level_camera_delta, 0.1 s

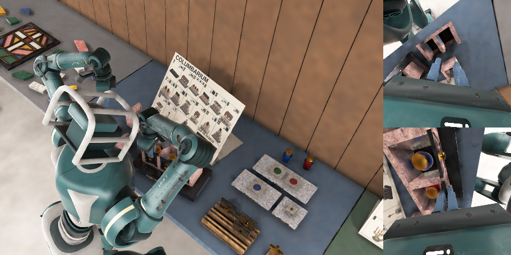R -108 1201 903, 0 100 0, -51 0 -86, 5. L -293 1088 1077, 0 100 0, -9 0 100, 31. Base. Camera 1308, 3 75 66, 100 -4 0

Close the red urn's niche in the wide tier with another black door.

R501506499500500500495 L500500500
